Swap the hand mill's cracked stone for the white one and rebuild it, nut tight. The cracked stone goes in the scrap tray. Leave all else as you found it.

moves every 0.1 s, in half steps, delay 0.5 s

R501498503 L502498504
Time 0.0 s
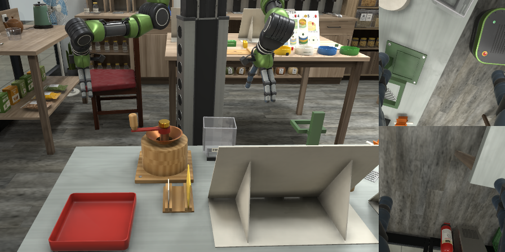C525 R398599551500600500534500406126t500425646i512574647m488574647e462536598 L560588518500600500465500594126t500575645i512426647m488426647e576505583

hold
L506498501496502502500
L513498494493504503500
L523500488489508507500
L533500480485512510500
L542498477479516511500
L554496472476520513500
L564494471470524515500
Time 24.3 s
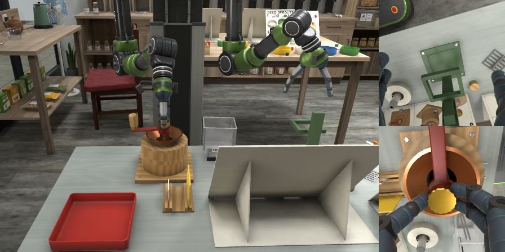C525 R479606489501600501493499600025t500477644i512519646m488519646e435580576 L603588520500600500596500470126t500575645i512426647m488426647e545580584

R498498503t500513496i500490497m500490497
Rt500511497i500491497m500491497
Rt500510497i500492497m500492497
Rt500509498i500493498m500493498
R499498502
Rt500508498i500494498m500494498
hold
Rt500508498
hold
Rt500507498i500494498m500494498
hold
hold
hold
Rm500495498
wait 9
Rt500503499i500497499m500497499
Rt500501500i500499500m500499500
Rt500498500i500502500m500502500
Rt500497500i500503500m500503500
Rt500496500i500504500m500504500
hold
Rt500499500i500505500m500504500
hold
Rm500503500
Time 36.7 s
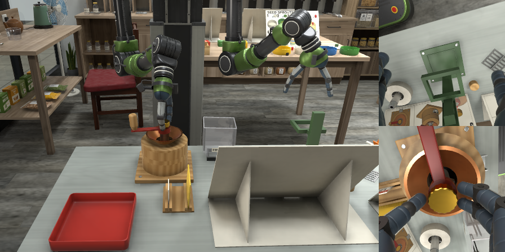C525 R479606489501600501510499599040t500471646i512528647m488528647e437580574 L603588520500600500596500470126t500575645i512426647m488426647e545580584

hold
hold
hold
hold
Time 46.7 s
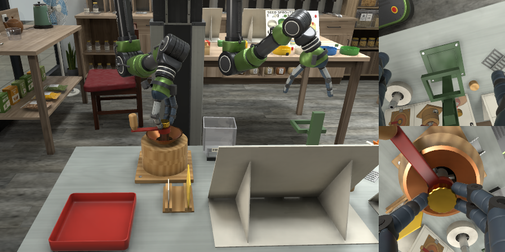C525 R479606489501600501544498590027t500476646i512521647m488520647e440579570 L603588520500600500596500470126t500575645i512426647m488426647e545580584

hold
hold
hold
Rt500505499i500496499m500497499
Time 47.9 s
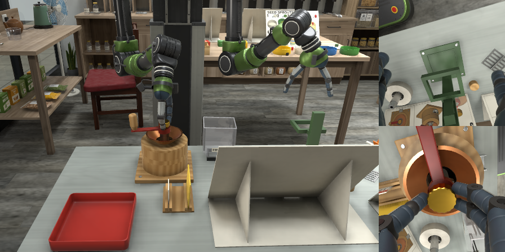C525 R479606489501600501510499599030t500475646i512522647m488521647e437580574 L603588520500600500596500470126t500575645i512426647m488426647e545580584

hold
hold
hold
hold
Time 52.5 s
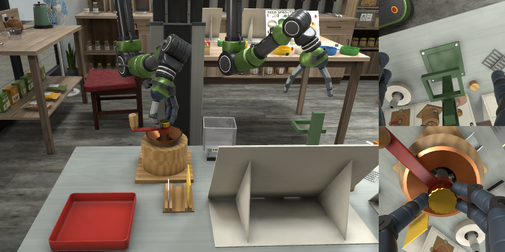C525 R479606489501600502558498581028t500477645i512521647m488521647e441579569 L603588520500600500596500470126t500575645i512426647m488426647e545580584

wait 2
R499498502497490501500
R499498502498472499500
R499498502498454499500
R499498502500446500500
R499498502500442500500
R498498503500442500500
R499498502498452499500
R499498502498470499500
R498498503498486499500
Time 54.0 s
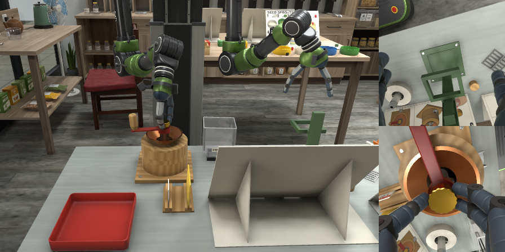C525 R479606489500600502516498599028t500477645i512521647m488521647e437580573 L603588520500600500596500470126t500575645i512426647m488426647e545580584

hold
R499496502
hold
hold
hold
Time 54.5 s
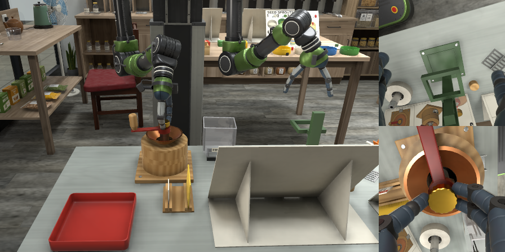C525 R479606489501600501510499599027t500477645i512521647m488521647e437580574 L603588520500600500596500470126t500575645i512426647m488426647e545580584

R499494502
hold
R499498502
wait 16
R499498502t500505499i500496499m500497499
Rt500501500i500499500m500499500
Rt500499500i500501500m500501500
Rt500497500i500503500m500503500
Rt500496500i500504500m500504500
Rt500495500i500506500m500506500
Rt500497500i500504500m500504500
hold
hold
hold
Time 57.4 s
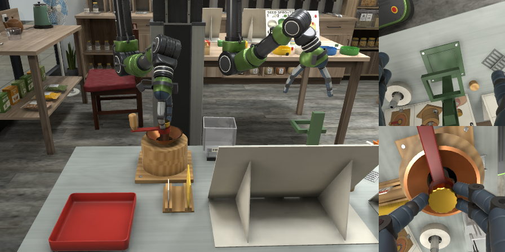C525 R479606489501600501510499599031t500475646i512523647m488523647e437580574 L603588520500600500596500470126t500575645i512426647m488426647e545580584

hold
hold
hold
hold
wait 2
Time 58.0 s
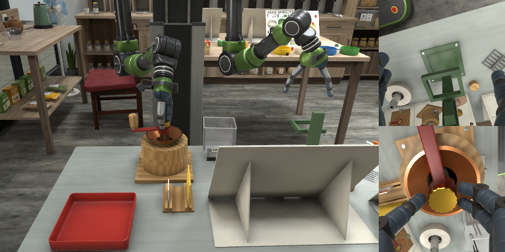C525 R479606489501600501510499599040t500471646i512528647m488528647e437580574 L603588520500600500596500470126t500575645i512426647m488426647e545580584

hold
R499500502500508500500
R499500502500526500500
R498500503500542500500
R499498502500554500500
R499498502500558500500
R501498503500558500500
R499498502500552500500
R499500502500534500500
hold
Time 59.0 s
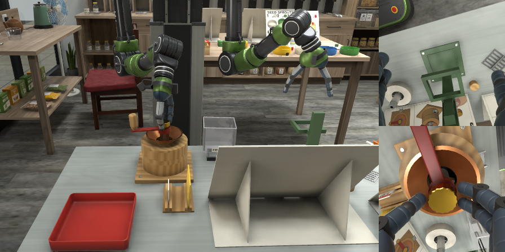C525 R479606489501600501522499598040t500471646i512528647m488528647e437579573 L603588520500600500596500470126t500575645i512426647m488426647e545580584

hold
hold
hold
hold
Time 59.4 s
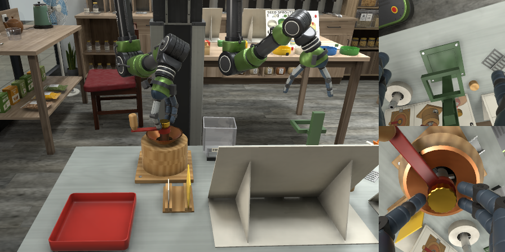C525 R479606489502600501553498585040t500471646i512528647m488528647e440579570 L603588520500600500596500470126t500575645i512426647m488426647e545580584

hold
Rt500505500i500494500m500494500
hold
Rt500505500i500494500m500494500
Rt500505500i500494500m500494500
Rt500500499i500494500m500494500
Ri500499499m500497499
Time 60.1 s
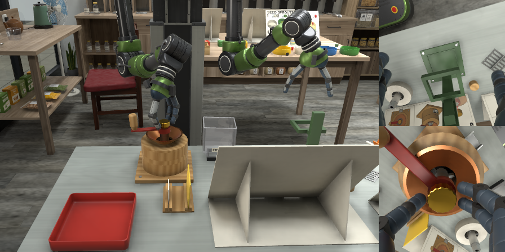C525 R479606489502600501559498581040t500471646i512528647m488528647e441579569 L603588520500600500596500470126t500575645i512426647m488426647e545580584

Rt500504498i500496498m500497498
Rt500509498i500494498m500495498
Rt500510498i500493498m500494498
hold
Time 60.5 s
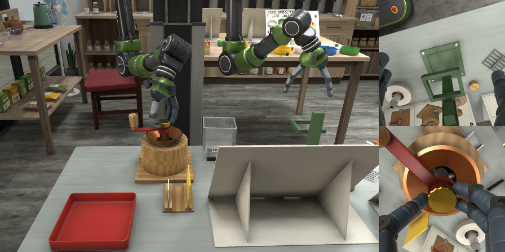C525 R479606489502600501559498581029t500475646i512522648m488521647e441579569 L603588520500600500596500470126t500575645i512426647m488426647e545580584

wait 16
R499498502500492500500
R499498502500474500500
R498498503500458500500
R498498503500446500500
R498498503500442500500
R499498502498442499500
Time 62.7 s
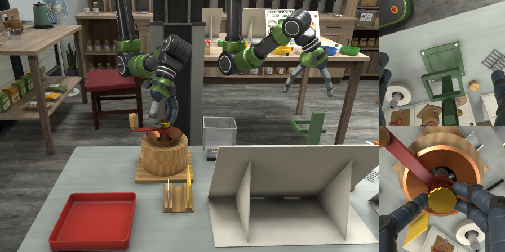C525 R479606489502600501558498581028t500476645i512521647m488521647e441579569 L603588520500600500596500470126t500575645i512426647m488426647e545580584

R499498502498448499500
R499498502498466499500
hold
hold
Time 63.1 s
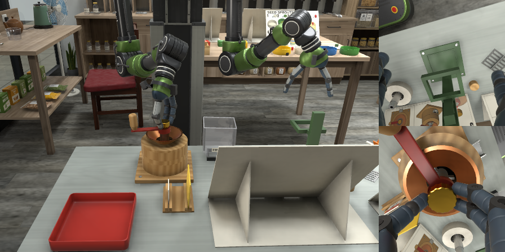C525 R479606489501600502537498593028t500476645i512521647m488520647e439579571 L603588520500600500596500470126t500575645i512426647m488426647e545580584

hold
hold
hold
hold
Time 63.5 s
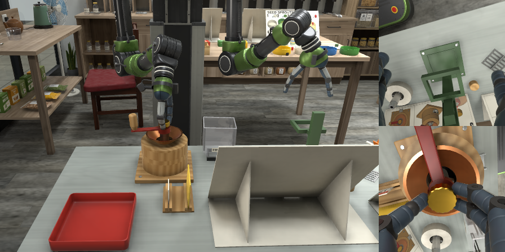C525 R479606489501600501511498599028t500476645i512521647m488520647e437580574 L603588520500600500596500470126t500575645i512426647m488426647e545580584

hold
R499496502
hold
R499494502
hold
R499498502
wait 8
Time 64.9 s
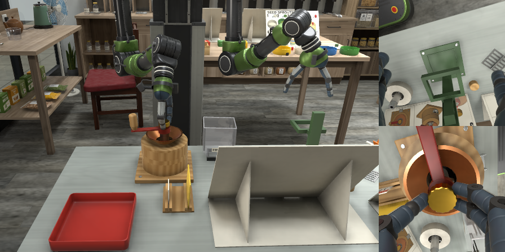C525 R479606489501600501511499599029t500475646i512522647m488521647e437580574 L603588520500600500596500470126t500575645i512426647m488426647e545580584

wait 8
Rt500505499i500496499m500496499
Rt500501500i500499500m500499500
Rt500499500i500501500m500501500
Rt500498500i500502500m500503500
R499500502t500497500i500504500m500504500
Rt500495500i500506500m500506500
Rt500496500
Rt500498500
hold
hold
hold
hold
hold
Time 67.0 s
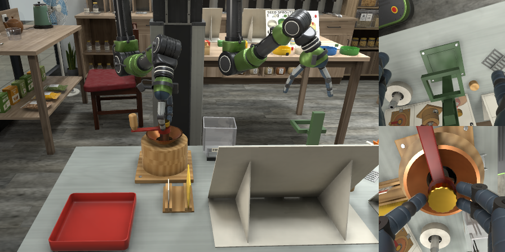C525 R479606489501600501510499599039t500471646i512527647m488527647e437580574 L603588520500600500596500470126t500575645i512426647m488426647e545580584

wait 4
R499498502500506500500
R499498502500524500500
R499498502500542500500
R496500502500552500500
R498500503500558500500
R499498502500558500500
R499498502500554500500
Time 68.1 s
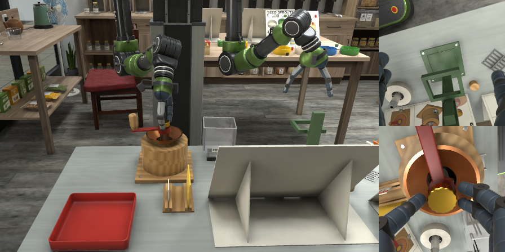C525 R479606489501600501512498599041t500470646i512529647m488528647e437580574 L603588520500600500596500470126t500575645i512426647m488426647e545580584

R497498501499536502500
hold
R499498502
hold
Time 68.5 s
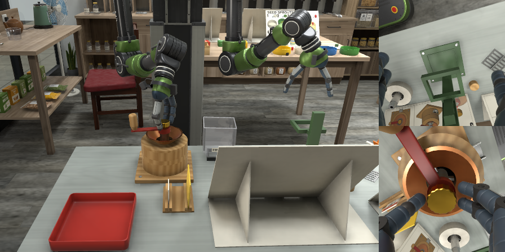C525 R479606489502600501542498591041t500470646i512529647m488528647e439579572 L603588520500600500596500470126t500575645i512426647m488426647e545580584

hold
hold
hold
Rt500505500i500494500m500494500
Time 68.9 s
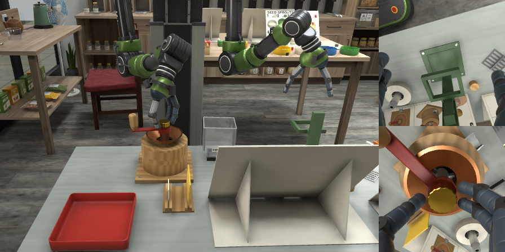C525 R479606489501600500559499581041t500470646i512529647m488528647e441579569 L603588520500600500596500470126t500575645i512426647m488426647e545580584

hold
Rt500505500i500494500m500494500
Rt500505500i500493500m500494500
Rt500501500i500493500m500494500
Ri500497500m500499500
Rt500504498i500496498m500497498
Rt500508497i500494497m500495497
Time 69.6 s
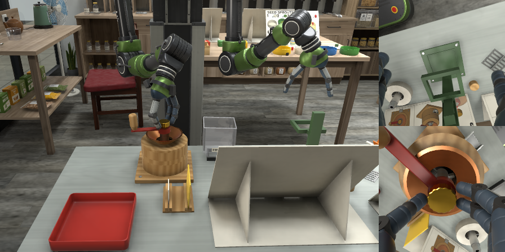C525 R479606489501600500559499581034t500474646i512525647m488524647e441579569 L603588520500600500596500470126t500575645i512426647m488426647e545580584

Rt500510497i500493497m500493497
hold
Rt500508498m500494499
hold
hold
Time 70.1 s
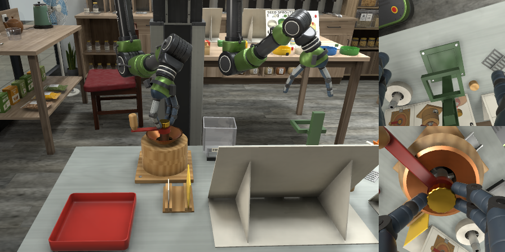C525 R479606489501600500559499581029t500475646i512521647m488521647e441579569 L603588520500600500596500470126t500575645i512426647m488426647e545580584

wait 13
R499498502500494500500
R499498502500476500500
R498498503500458500500
R498498503500448500500
R499498502500442500500
R499498502500442500500
R498498503498446499500
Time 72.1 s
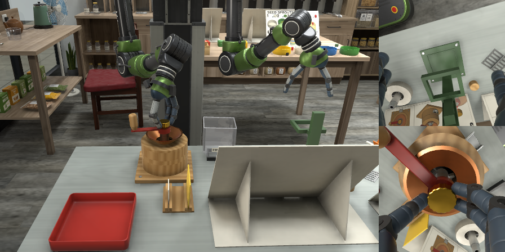C525 R479606489501600501557499582028t500476645i512521647m488521647e441579569 L603588520500600500596500470126t500575645i512426647m488426647e545580584

R498498503499464497500
hold
hold
hold
